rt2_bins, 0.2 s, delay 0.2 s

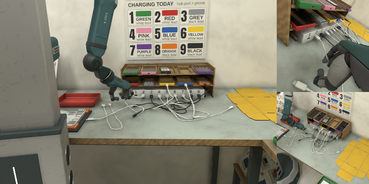R 237 -327 846, 28 2 -96, 7 -100 0, 11, tips 17 29 106, 17 65 107, 6 43 75. Base. Camera -742 -263 1178, 95 -14 -29, -15 -99 -3

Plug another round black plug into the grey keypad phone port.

0 129 134 128 128 131 133 140 128 126 129 128 129 128 129 128 128 128 128 128
